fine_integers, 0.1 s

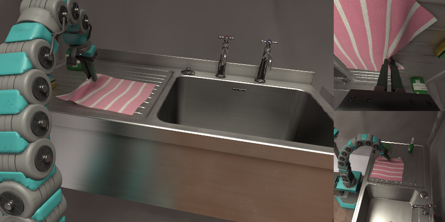R 542 80 945, 48 0 -88, 0 100 0, 7. Camera -303 -341 1259, 89 14 -43, 19 -98 7
54210,8033,94524,35,26458,-46,677

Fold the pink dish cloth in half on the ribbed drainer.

54177,4787,97419,27,25935,-77,528
